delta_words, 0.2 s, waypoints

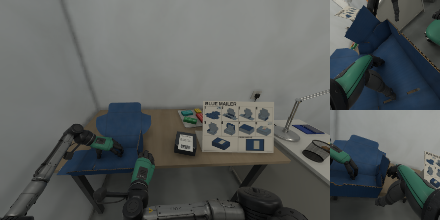R -114 465 305, -27 77 58, 27 -51 81, 84, tips 15 -1 125, 21 97 125, 4 97 126, -13 98 122, -28 98 105. L -295 525 399, 0 99 13, -99 2 -13, 96, tips 15 11 123, 20 -104 125, 1 -104 124, -13 -105 121, -27 -101 104. Base. Camera 1289, 1 50 87, 100 -1 0

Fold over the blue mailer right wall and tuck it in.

R left 1 down 1 away 2 tipaway 0 open 4t500498500i501503499m500500500r500500500l500500500 L left 2 down 17 near 4 tipnear 1 cw 1 close 1t500498501i501501501m503501501r500500500l500498500 B500500500
